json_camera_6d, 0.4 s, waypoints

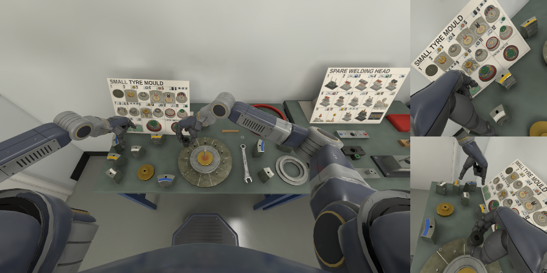R -82 17 605, -16 75 64, -86 -42 28, 24, tips 15 24 124, 24 62 126, 6 63 125, -10 43 55, -22 42 51. L -340 -6 646, 0 56 83, -17 82 -55, 63, tips 15 8 124, 15 -97 126, 6 -43 74, -10 -40 66, -21 -39 59. Base. Head 0 56. Camera 704, 0 -56 -83
{"right": {"position": [-0.082, 0.017, 0.605], "rotation": [-0.485, 0.510, -0.710, -0.860, -0.425, 0.282], "gripper": 0.024, "thumb": [0.015, 0.024, 0.124], "index": [0.024, 0.062, 0.126], "middle": [0.006, 0.063, 0.125], "ring": [-0.010, 0.043, 0.055], "little": [-0.022, 0.042, 0.051]}, "left": {"position": [-0.340, -0.006, 0.646], "rotation": [0.985, 0.143, -0.100, -0.174, 0.817, -0.550], "gripper": 0.063, "thumb": [0.015, 0.008, 0.124], "index": [0.015, -0.097, 0.126], "middle": [0.006, -0.043, 0.074], "ring": [-0.010, -0.040, 0.066], "little": [-0.021, -0.039, 0.059]}, "base": [0.000, 0.000, 0.000], "head": [0.002, 0.972]}

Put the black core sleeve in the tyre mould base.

{"right": {"position": [-0.005, 0.027, 0.617], "rotation": [-0.483, 0.509, -0.713, -0.862, -0.418, 0.285], "gripper": 0.009, "thumb": [0.017, 0.040, 0.121], "index": [0.023, 0.053, 0.123], "middle": [0.006, 0.056, 0.122], "ring": [-0.010, 0.044, 0.055], "little": [-0.022, 0.042, 0.051]}, "left": {"position": [-0.340, -0.006, 0.646], "rotation": [0.985, 0.143, -0.099, -0.174, 0.817, -0.550], "gripper": 0.063, "thumb": [0.014, 0.008, 0.124], "index": [0.015, -0.101, 0.125], "middle": [0.006, -0.043, 0.073], "ring": [-0.010, -0.040, 0.066], "little": [-0.021, -0.039, 0.060]}, "base": [0.000, 0.000, 0.000], "head": [0.001, 0.972]}
